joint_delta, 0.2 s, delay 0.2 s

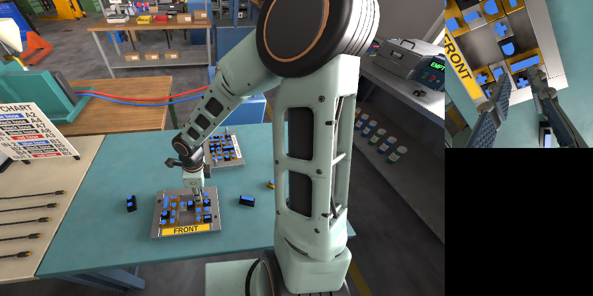R joints 1 25 37 129 -27 33 -30, 342 189 99, 0 0 -100, 100 -7 0, 27. Torso joints 415. Base. Camera 0 128 702, 69 -6 -72, -8 -100 0

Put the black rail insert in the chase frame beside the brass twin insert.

R669449484563543471378500 B500500500
